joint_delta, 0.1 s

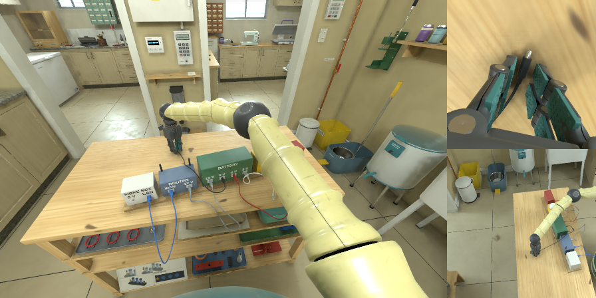R joints 98 -3 60 49 -63 -72 3, 939 148 20, 2 1 -100, 68 -73 0, 25. Torso joints 631. Base. Camera 137 -13 631, 78 -11 -62, -14 -99 0

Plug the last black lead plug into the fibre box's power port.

R501499497500502502500500 B500500500
